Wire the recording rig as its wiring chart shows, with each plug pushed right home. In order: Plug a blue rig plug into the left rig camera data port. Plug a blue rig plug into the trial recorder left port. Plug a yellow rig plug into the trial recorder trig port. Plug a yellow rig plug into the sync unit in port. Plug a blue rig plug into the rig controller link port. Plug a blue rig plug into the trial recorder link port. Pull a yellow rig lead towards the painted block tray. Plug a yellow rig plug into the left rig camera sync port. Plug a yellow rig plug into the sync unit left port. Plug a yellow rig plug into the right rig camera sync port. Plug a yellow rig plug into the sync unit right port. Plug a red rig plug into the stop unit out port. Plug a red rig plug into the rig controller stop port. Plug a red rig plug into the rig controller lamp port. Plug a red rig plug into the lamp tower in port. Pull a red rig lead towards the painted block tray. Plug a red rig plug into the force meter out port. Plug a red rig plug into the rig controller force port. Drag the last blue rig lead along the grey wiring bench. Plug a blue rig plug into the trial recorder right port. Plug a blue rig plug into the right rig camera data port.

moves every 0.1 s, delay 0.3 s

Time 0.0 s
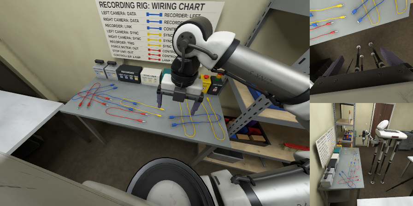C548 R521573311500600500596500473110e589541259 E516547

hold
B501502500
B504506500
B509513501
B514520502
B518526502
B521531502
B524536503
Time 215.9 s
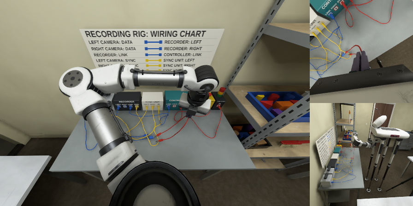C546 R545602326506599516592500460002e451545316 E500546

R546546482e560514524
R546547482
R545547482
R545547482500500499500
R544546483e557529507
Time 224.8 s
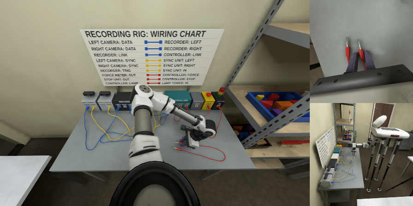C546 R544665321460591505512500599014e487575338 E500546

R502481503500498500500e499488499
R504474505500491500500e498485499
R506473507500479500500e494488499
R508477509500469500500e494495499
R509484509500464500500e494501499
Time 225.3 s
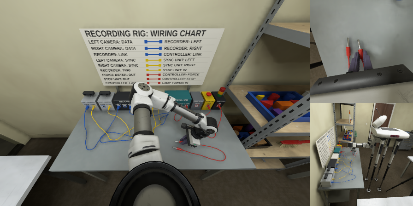C546 R544659321460591504510500600012e486572338 E500546

R510487509500462499500e491503498
R510489509500461499500e490502498
R510491510500461500500e489504498
R511491511500461500500e490502498
R512493511500461500500e491504498
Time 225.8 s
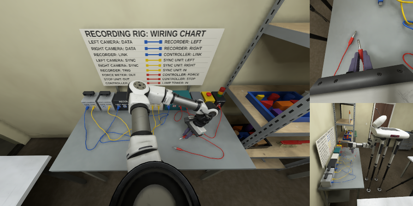C546 R549649326465592482453500588012e483570337 E500546

R513493512500461499500e488503497
R514494513500461499500e489502497
R514494514500461499500e487500496
R515494516500461500500e487500496
R515496516500461500500e488499496
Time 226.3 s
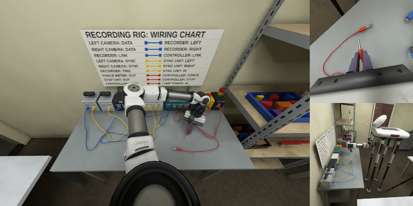C546 R555647331485592463407500538012e478573336 E500546

R516497516500462499500e488499496
R515497517500462499500e489497496
R516497518500461500500e489497496
R515498518500460500500e490495496
R516499518500461500500e491491496
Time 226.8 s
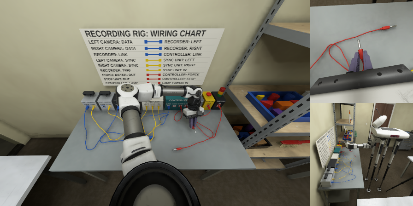C546 R563644339512592462405500470012e472572334 E500546

R515500518500461500500e494490497
R514500518501461500500e498487498
R514500519501461500500e500481498
R513501518500461499500e505478499
R513502518500461499500
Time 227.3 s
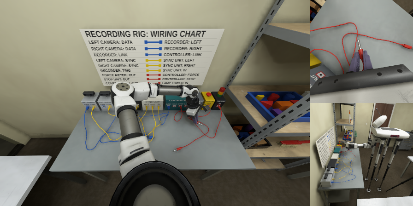C546 R571644349533592478446500416012e469569332 E500546

R512502517500461500500
R512502516500461500500e521472501
R511503516500460500500e525472501
R510504515500460500500e524488504
R509504515500460500500e521502506
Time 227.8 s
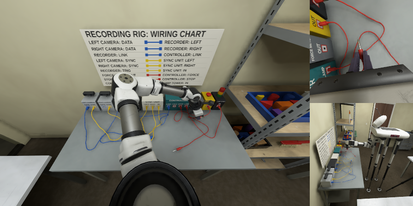C546 R577645358539592505512500401012e472559332 E500546

R507504515500460499500e521504506
R506505514500460499500e528503506
R506505513500460500500e530503506
R506506512500462500500e532505505
R505507512500464500500e531509505
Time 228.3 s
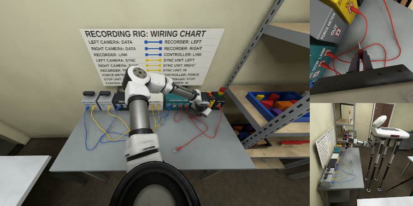C546 R582646366527592529573500432012e484553334 E500546

R504508513500468500500e528511504
R504509514500474499500e524511503
R503510514500482499500e518510502
R502508515500491500500
R501506512500497500500
